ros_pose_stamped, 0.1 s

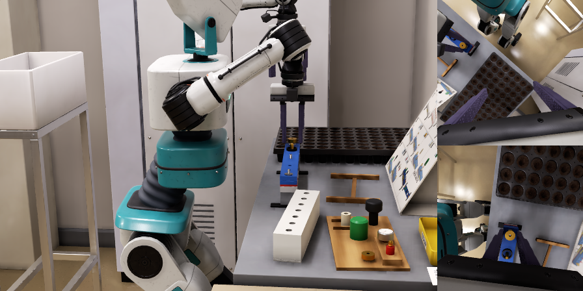R 330 101 109, 0 0 -100, 100 -7 0, 37. L 322 356 261, 0 0 -100, -70 71 0, 128. Base. Camera 252 -1898 615, -7 96 -25, 100 7 -3
right_pose: {position: {x: 0.3296, y: 0.1013, z: 0.1090}, orientation: {x: -0.731, y: -0.682, z: 0.001, w: 0.001}}
right_gripper: {position: 0.0367}
left_pose: {position: {x: 0.3220, y: 0.3556, z: 0.2613}, orientation: {x: -0.380, y: 0.925, z: -0.002, w: 0.000}}
left_gripper: {position: 0.1280}
base: {forward: 0.0000, left: 0.0000, turn_left: 0.000}

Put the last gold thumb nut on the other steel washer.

right_pose: {position: {x: 0.3296, y: 0.1013, z: 0.1180}, orientation: {x: -0.731, y: -0.682, z: 0.001, w: 0.002}}
right_gripper: {position: 0.0417}
base: {forward: 0.0001, left: 0.0000, turn_left: 0.000}
